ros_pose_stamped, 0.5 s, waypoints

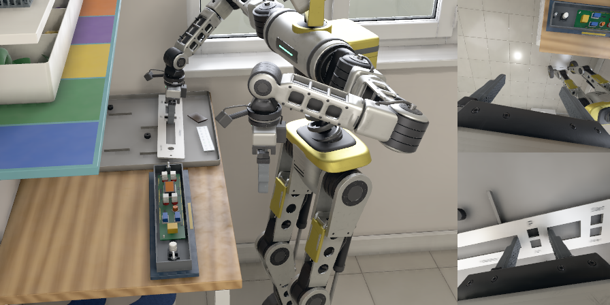R 280 -498 20, 11 -4 -99, -31 -95 0, 56. L 358 380 319, 0 0 -100, -42 -91 0, 110. Base. Camera 894 1469 1075, -33 -80 -51, -92 39 -1
right_pose: {position: {x: 0.2796, y: -0.4979, z: 0.0195}, orientation: {x: 0.985, y: -0.159, z: 0.059, w: 0.011}}
right_gripper: {position: 0.0562}
left_pose: {position: {x: 0.3582, y: 0.3798, z: 0.3187}, orientation: {x: 0.976, y: -0.217, z: -0.001, w: 0.001}}
left_gripper: {position: 0.1100}
base: {forward: 0.0000, left: 0.0000, turn_left: 0.000}

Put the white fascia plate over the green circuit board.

right_pose: {position: {x: 0.2796, y: -0.4969, z: 0.0255}, orientation: {x: 0.986, y: -0.160, z: 0.055, w: 0.010}}
right_gripper: {position: 0.0462}
